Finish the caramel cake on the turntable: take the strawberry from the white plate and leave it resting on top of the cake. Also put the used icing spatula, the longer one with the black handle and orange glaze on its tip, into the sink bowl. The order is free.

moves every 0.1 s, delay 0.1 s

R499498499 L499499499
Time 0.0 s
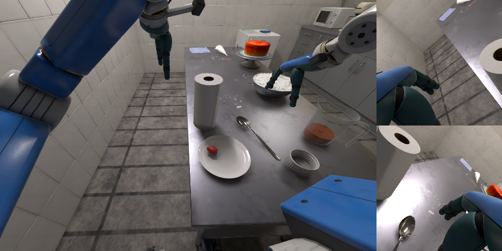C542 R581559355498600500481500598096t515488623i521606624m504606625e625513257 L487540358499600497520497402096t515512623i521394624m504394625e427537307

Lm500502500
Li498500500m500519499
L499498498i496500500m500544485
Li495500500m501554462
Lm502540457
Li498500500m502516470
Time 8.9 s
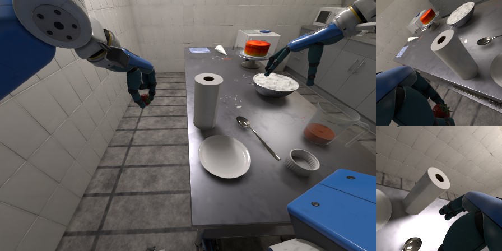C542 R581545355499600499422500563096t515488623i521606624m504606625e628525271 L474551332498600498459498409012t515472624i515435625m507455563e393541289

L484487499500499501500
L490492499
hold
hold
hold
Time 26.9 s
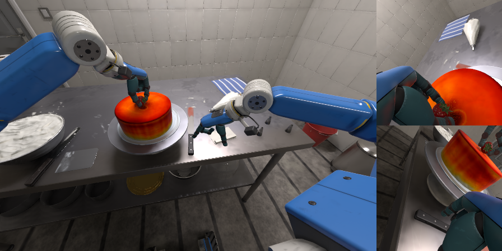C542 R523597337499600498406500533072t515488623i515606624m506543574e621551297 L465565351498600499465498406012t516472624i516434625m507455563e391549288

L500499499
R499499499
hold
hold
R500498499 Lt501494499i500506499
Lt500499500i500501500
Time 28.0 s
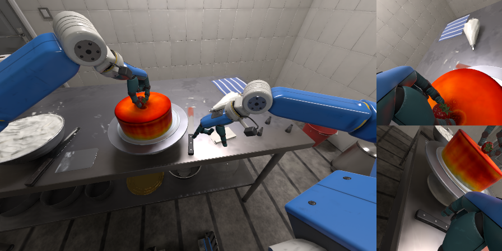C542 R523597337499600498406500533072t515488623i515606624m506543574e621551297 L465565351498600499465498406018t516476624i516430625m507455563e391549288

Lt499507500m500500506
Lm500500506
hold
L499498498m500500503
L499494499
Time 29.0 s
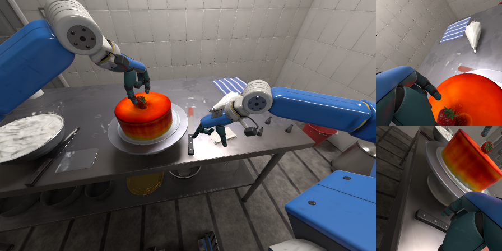C542 R523597337499600498406500533072t515488623i515606624m506543574e621551297 L465558351498600499465498406035t515488624i515419625m507456574e392546289

L491470472500505500500
L487483460500508500500
L484492454500510500500
L484497452499510500500
L485499451499509500500e476501469
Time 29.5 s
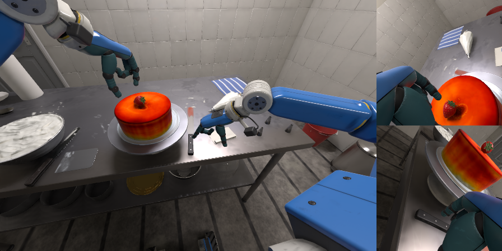C542 R523597337499600498406499533072t515488623i515606624m506543574e621551297 L460546335497600499455498411035t515488624i515419625m507456574e385542280

L487499453499508500500
L489499460499507500500
L491499468499506500500
L494500478499504500500
L496500486500503500500
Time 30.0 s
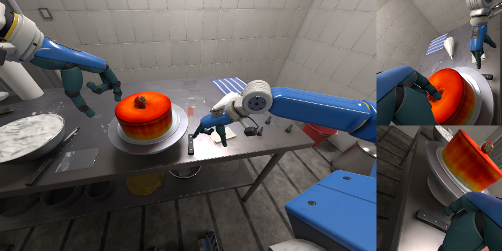C542 R523597337499600498406500533072t515488623i515606624m506543574e621551297 L454546316497600499445498417035t515488624i515419625m507456574e376542268

L498499492
hold
hold
hold
R496503497
R491508495
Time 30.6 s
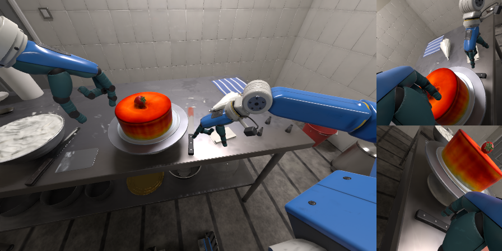C542 R523597337499600498406500533072t515488623i515606624m506543574e621551297 L453546313497600499443498418035t515488624i515419625m507456574e376542266

R486513494
R484515495
R483516496
R484516496
R488515498 L500499499
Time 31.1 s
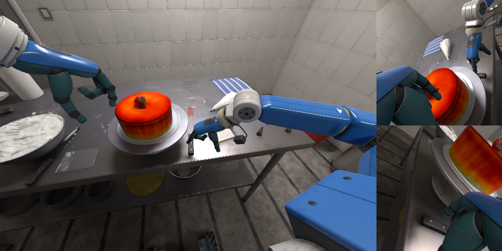C542 R515604335499600498406500533072t515488623i515606624m506543574e616559303 L453546313497600499443498418035t515488624i515419625m507456574e376542266

R493514499
R497511499
R500509498
R503505499
R506502499
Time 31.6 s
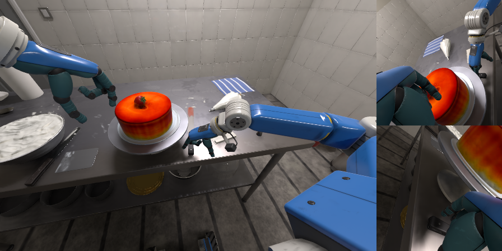C542 R513611335499600498406500533072t515488623i515606624m506543574e615562304 L453546313497600499443498418035t515488624i515419625m507456574e376542266

R510500499
R513499499
R516499499
R517498499
R518498500
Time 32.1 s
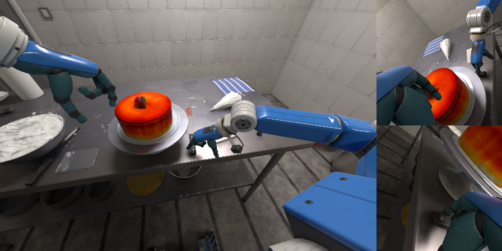C542 R519612335499600498406499533072t515488623i515606624m506543574e620559298 L453546313497600499443498418035t515488624i515419625m507456574e376542266

R517498500
R515499501
R513499500
R509496500
R504492499
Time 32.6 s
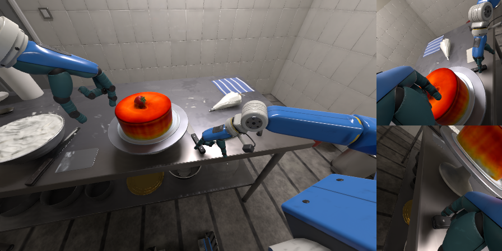C542 R526611335499600498406500533072t515488623i515606624m506543574e623556294 L453546313497600499443498418035t515488624i515419625m507456574e376542266

R501487500e500491501
R500483502
R499483507500496500500
R499486511500492500500
R499489518500488500500
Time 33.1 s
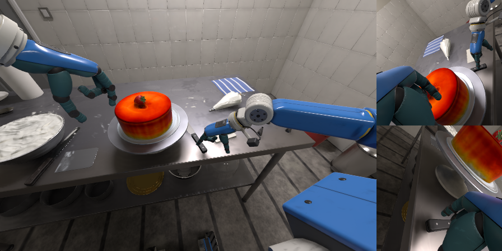C542 R527605337499600498405500532072t515488623i515606624m506543574e623552293 L453546313497600499443498418035t515488624i515419625m507456574e376542266

R499489523500486500500
R498492526500485500500
R497494527501485500500
R496497527501484500500
R496498526500485500500
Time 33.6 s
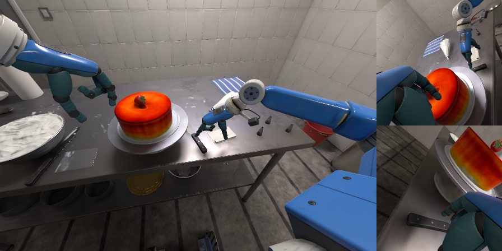C542 R526601348499600498400499509072t515488623i515606624m506543574e617557302 L453546313497600499443498418035t515488624i515419625m507456574e376542266

R497499522500487499500
R497499518500489499500
R498498512501492500500
R499498508501495500500
hold
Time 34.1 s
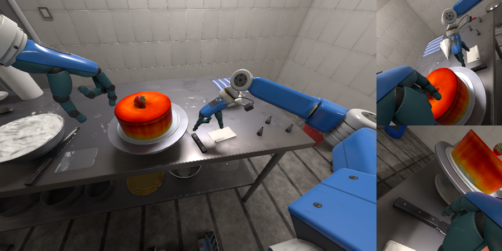C542 R524601359500600498401499487072t515488623i515606624m506543574e608561310 L453546313497600499443498418035t515488624i515419625m507456574e376542266

hold
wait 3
R500499500
R501499500
hold
hold
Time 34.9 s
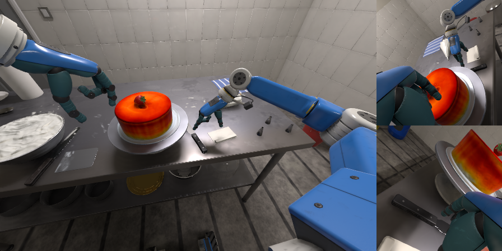C542 R524601360500600499401500485072t515488623i515606624m506543574e607562311 L453546313497600499443498418035t515488624i515419625m507456574e376542266

hold
R496501495500501500500t500505502i500495502
R493504490t500512502i500489502
R490508484500501500500t500512501i500489501
R489511480500501500500t500511498i500488496e503502497
R487513478500502500500t500509494i500490491
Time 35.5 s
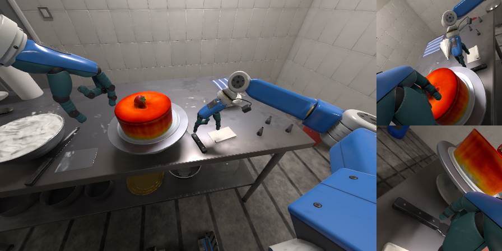C542 R522603357500600499401500487056t515498625i516595626m506543574e608562311 L453546313497600499443498418035t515488624i515419625m507456574e376542266

R487514479t500511487i501487483
R488512483500502500500t500511484i500489486
R490510488t500505490i500497492
R493510494500501501500t500505494i500498498
R495511499500501501500t500505498i500496499m500500499
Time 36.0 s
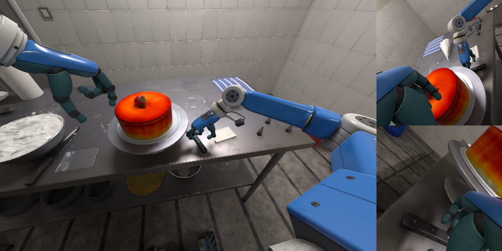C542 R516610349500600499401500490030t516515609i516577608m506543574e609564310 L453546313497600499443498418035t515488624i515419625m507456574e376542266

R496509505500501500500t500503499i500498500m500501500
R496507510t500501499m500500501
R495504515m500500501
R494501517i500501500
R495499516
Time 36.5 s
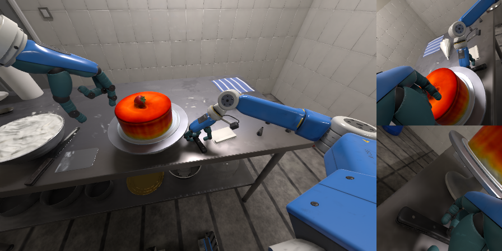C542 R514615352500600498400500491026t516518607i516575608m506544575e605568312 L453546313497600499443498418035t515488624i515419625m507456574e376542266

R497498513
R501498509
R504498507
R507499505
R508499504
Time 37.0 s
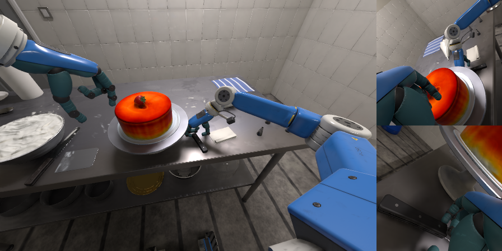C542 R513615358500600498400500490026t516518606i516576608m506544575e602568314 L453546313497600499443498418035t515488624i515419625m507456574e376542266

R508499503
R507498503
R503498501500497500500
R499499500500493500500
R495499499500488500500
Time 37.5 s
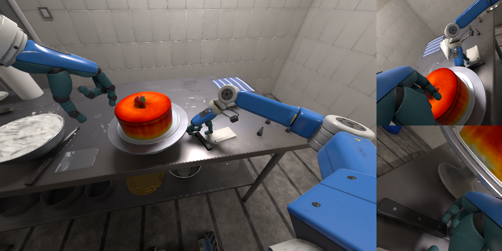C542 R516615360500600498401500488026t516518606i516576608m506544575e602569314 L453546313497600499443498418035t515488624i515419625m507456574e376542266

R493500499500486500500
R493500498500486500500
R495499498500488500500e488499508
hold
hold
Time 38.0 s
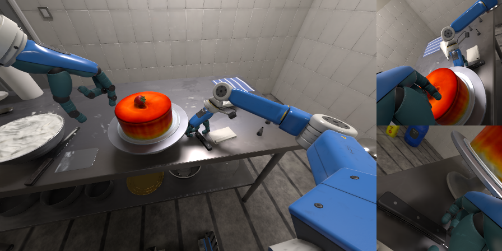C542 R514615360500600498405500468026t516518606i516576608m506544575e597570317 L453546313497600499443498418035t515488624i515419625m507456574e376542266

R500499499
hold
hold
R501499501500493500500
R501499502500488500500
R500499501500490500500
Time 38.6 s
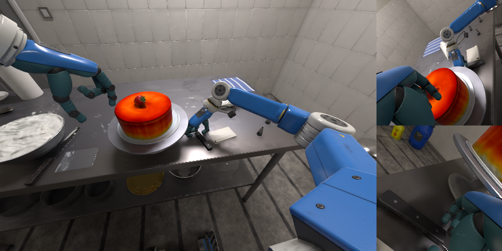C542 R513615360501600498407500464026t516518606i516576608m506544575e596569318 L453546313497600499443498418035t515488624i515419625m507456574e376542266

R500499500
hold
hold
Rt501504500i501495500
hold
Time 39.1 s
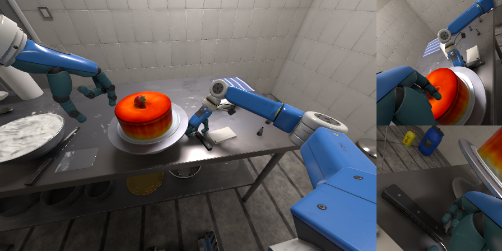C542 R513615361501600498410500456026t516518606i516576608m506544575e593570319 L453546313497600499443498418035t515488624i515419625m507456574e376542266

Rt501504500i501495500
Ri500495500
Ri500495500
Rt500501500i500495500
Rt500503500i500495500
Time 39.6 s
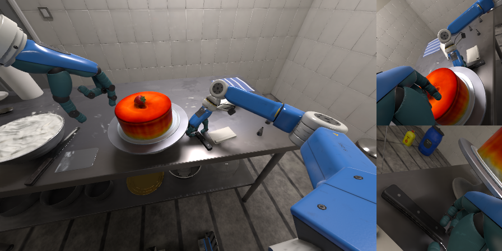C542 R513615361501600498410500456018t517523606i517568608m506544575e593570319 L453546313497600499443498418035t515488624i515419625m507456574e376542266

Rt500504500i500495500
Rt501504500i501495500
Rt501504500i500501500
Rt501504500i500502500
R500499499t500504498i501494497m500500498
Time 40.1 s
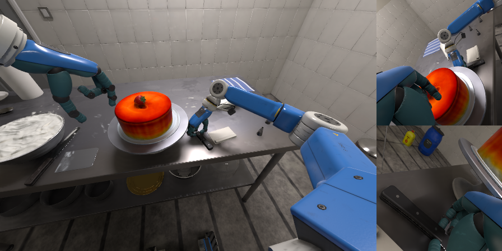C542 R513615361501600498410500456010t518528607i518563608m506544575e593570319 L453546313497600499443498418035t515488624i515419625m507456574e376542266

R500500499t500509495i502486493m500500497
Rt501514493i503482490m500500497
R501500499i503483491m500500497
R501501499t501516493i503482491m500500497
Rm500500497
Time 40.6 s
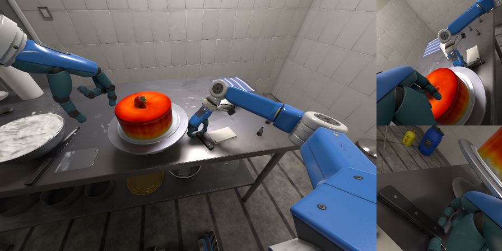C542 R513615361501600498410500456008t518529606i523561608m506544570e593570319 L453546313497600499443498418035t515488624i515419625m507456574e376542266

R500501499m500500497
hold
R500501499i504482489m500500497
hold
Rm500500497
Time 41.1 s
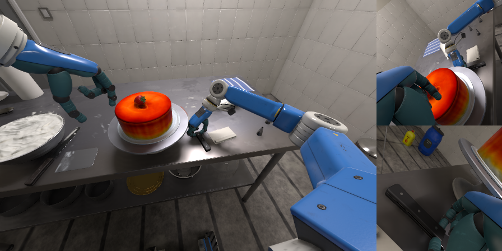C542 R513615361501600498410500456008t518530607i518562609m506544566e593570320 L453546313497600499443498418035t515488624i515419625m507456574e376542266

hold
hold
R502498500m500501499
R505494502
R510487504
R513479505
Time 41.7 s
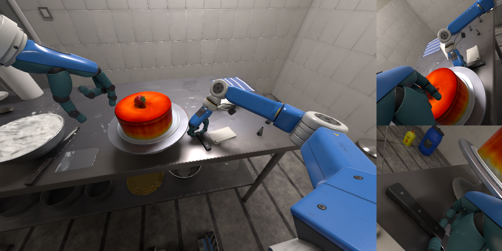C542 R514615361501600498410500456008t518530607i518562609m506545563e594569319 L453546313497600499443498418035t515488624i515419625m507456574e376542266

R515470506
R516461507501501500500
R513453506501506500500e508477499
R510447504500512500500
R506441500500516500500
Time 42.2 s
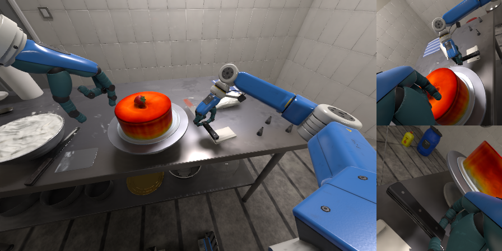C543 R521598365501600498408500461009t518530607i518562609m506545563e598560318 L453546313497600499443498418035t515488624i515419625m507456574e376542266

R503443496500518500500
R502457495500519501500
R502474496500519501500e514484491
R503485497500519500500
R503487496500520500500
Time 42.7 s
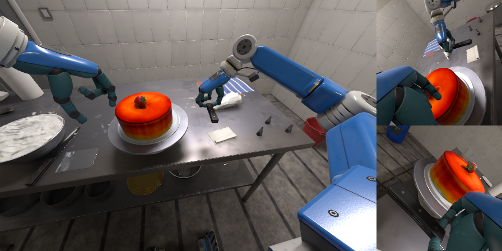C542 R523578364500600498400500491009t518530607i518562609m506545563e605550314 L453546313497600499443498418035t515488624i515419625m507456574e376542266

R502488496500520500500
R501488496500519501500
R501488497501519501500
R501488497501519500500
R502488496500519500500
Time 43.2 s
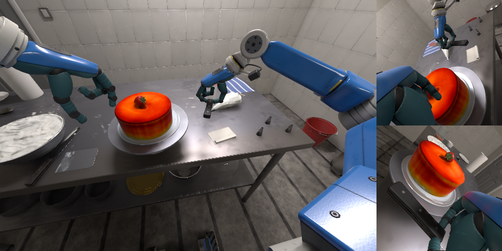C542 R524573363499600498402499522009t518530607i518562609m506545563e609546310 L453546313497600499443498418035t515488624i515419625m507456574e376542266

R502489495500519500500
R502489495500519500500
R502489495500520500500
R502489495500520500500
R502489495500520500500e503487494
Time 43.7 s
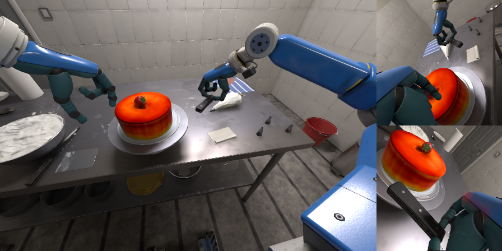C542 R525568361498600499415499553009t518530607i518562609m506545563e613541306 L453546313497600499443498418035t515488624i515419625m507456574e376542266

R502488494500519500500
R502488494500519500500t500516491
R501489495501519500500
R500488495501519500500
R501488495500519500500
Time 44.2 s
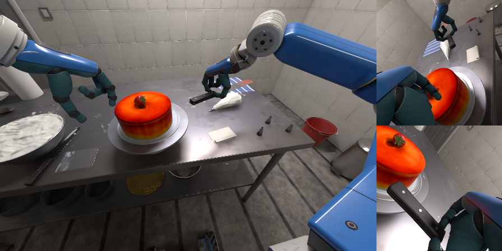C542 R526563359498600499437499578009t518530607i518562609m506545563e614535304 L453546313497600499443498418035t515488624i515419625m507456574e376542266

R502489494500520500500
R502489494500520500500
R501489494500519500500
R500490495500515499500
R500493496500512499500
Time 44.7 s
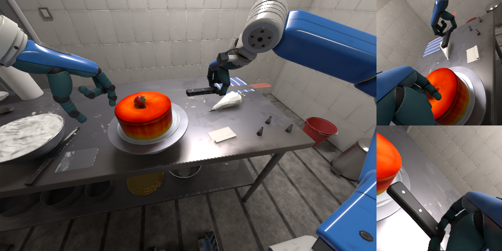C542 R527558357497600500467499594009t518530607i518562609m506545563e611531305 L453546313497600499443498418035t515488624i515419625m507456574e376542266

R501494497500509500500
R501495498500506500500
hold
hold
hold
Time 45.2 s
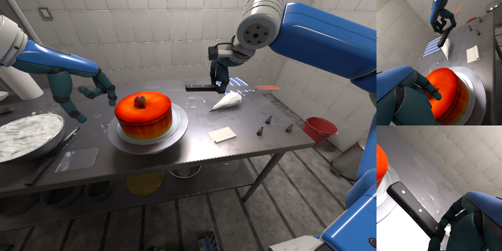C542 R527556356498600500480499598009t518530607i518562609m506545563e609530307 L453546313497600499443498418035t515488624i515419625m507456574e376542266

B499499497
R500498498 B497495490
B494489479
B490483468
B486477457
